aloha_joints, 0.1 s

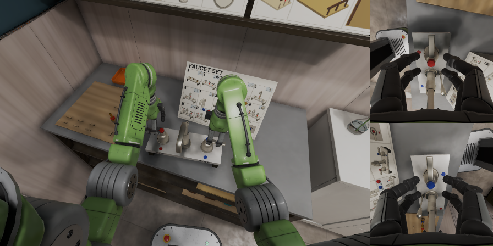R joints -16 -12 72 58 71 -157 -89, 484 -70 990, 1 6 -100, -99 11 0, 46, tips 18 -31 146, 18 31 147, -18 31 147, -18 -31 147. L joints -2 -12 79 45 123 148 -63, 511 170 988, -1 -6 -100, 99 -11 0, 46, tips 18 31 146, 18 -31 147, -18 -31 147, -18 31 147. Torso joints 766. Base. Head 6 55. Camera 105 8 1602, 57 6 -82, 10 -99 0
[-0.032, -0.202, 1.380, 0.785, 2.154, 2.584, -1.108, 0.36, 0.018, 0.031, 0.146, 0.018, -0.031, 0.147, -0.018, -0.031, 0.147, -0.018, 0.031, 0.147, -0.277, -0.212, 1.249, 1.011, 1.237, -2.734, -1.552, 0.36, 0.018, -0.031, 0.146, 0.018, 0.031, 0.147, -0.018, 0.031, 0.147, -0.018, -0.031, 0.147, 0.766, 0.000, 0.000, 0.000, 0.103, 0.959]

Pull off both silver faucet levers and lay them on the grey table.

[-0.032, -0.201, 1.367, 0.793, 2.161, 2.575, -1.101, 0.35, 0.018, 0.028, 0.146, 0.018, -0.029, 0.147, -0.018, -0.029, 0.147, -0.018, 0.029, 0.147, -0.275, -0.206, 1.228, 1.022, 1.228, -2.723, -1.562, 0.35, 0.018, -0.029, 0.146, 0.018, 0.029, 0.147, -0.018, 0.029, 0.147, -0.018, -0.029, 0.147, 0.766, 0.000, 0.000, 0.000, 0.102, 0.959]
